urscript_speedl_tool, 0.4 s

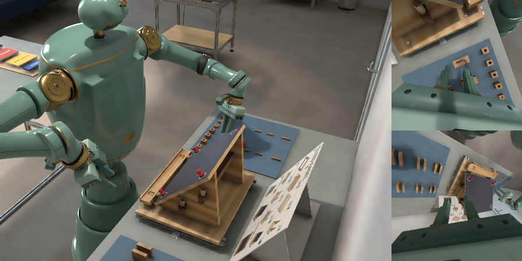R -210 723 818, 44 83 34, -22 -27 94, 32. L 143 926 1348, -20 95 -26, -49 14 86, 29. Base. Camera 1037, 1 56 83, 100 -2 0

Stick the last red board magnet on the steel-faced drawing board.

speedl(in_tool([0.000, 0.000, 0.000, 0.00, 0.00, 0.00]), a=5) # right
rq_move(181) # right
speedl(in_tool([-0.129, -0.001, 0.001, 0.03, 0.28, -0.54]), a=5) # left
rq_move(187) # left
set_base([0.000, 0.000, 0.000])
